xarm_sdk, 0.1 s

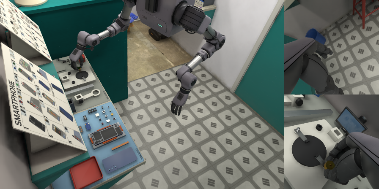R 409 -382 898, -1 1 -100, 100 9 -1, 17, tips 15 31 124, 22 63 125, 5 62 125, -12 42 57, -28 39 52. L 82 305 826, -33 10 -94, -94 7 34, 96, tips 15 12 123, 26 -105 124, 5 -106 125, -16 -106 122, -40 -102 103. Base. Camera 899 721 1857, -50 -46 -73, -72 69 5
right.set_servo_cartesian([409.0, -381.7, 898.4, -179.6, -0.6, 95.4])
right.set_gripper_position(152)
right.move_thumb(14.7, 30.6, 124.0)
right.move_index(21.9, 63.2, 125.5)
right.move_middle(5.0, 62.5, 125.0)
right.move_ring(-11.6, 41.5, 56.9)
right.move_little(-27.5, 39.3, 51.7)
left.set_servo_cartesian([82.0, 305.0, 825.6, 160.0, 4.1, -96.0])
left.set_gripper_position(850)
left.move_thumb(15.0, 12.0, 123.1)
left.move_index(25.9, -105.4, 124.4)
left.move_middle(5.0, -106.2, 125.3)
left.move_ring(-16.1, -106.4, 121.7)
left.move_little(-39.7, -102.0, 103.2)
base.move(0.0, 0.0, 0.0)

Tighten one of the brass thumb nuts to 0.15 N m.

right.set_servo_cartesian([409.5, -382.0, 898.4, -179.6, -0.1, 68.4])
right.set_gripper_position(24)
right.move_thumb(16.4, 42.1, 120.9)
right.move_index(20.9, 54.5, 122.7)
right.move_middle(5.0, 57.0, 123.0)
right.move_ring(-11.5, 41.5, 56.8)
right.move_little(-27.4, 39.6, 51.2)
left.set_servo_cartesian([82.2, 305.0, 825.6, 160.0, 4.0, -96.0])
base.move(-0.1, 0.0, 0.0)
